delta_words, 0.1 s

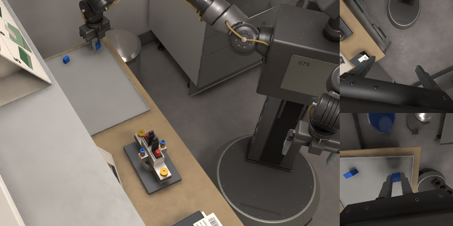R -214 1459 1330, 0 100 0, 75 0 67, 22. L 433 1160 681, 0 100 0, 97 0 -25, 110. Base. Camera 1502, 4 82 57, 100 -5 0

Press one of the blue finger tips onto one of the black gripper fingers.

R right 20 up 26 near 42 cw 1 close 12 L right 1 near 1 tipaway 0 B500500500
